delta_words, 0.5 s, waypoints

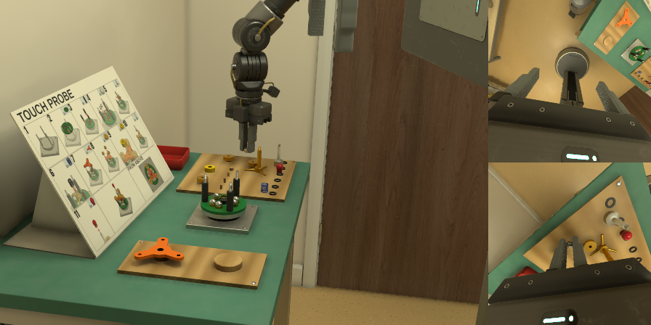R 24 554 1637, 0 100 0, 81 0 -58, 13. L 114 140 876, 0 100 0, -18 0 98, 110. Camera 592, 1 34 94, 100 -3 0

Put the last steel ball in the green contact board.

R left 30 up 61 near 186 cw 7 close 3 L right 1 near 1 tipaway 0
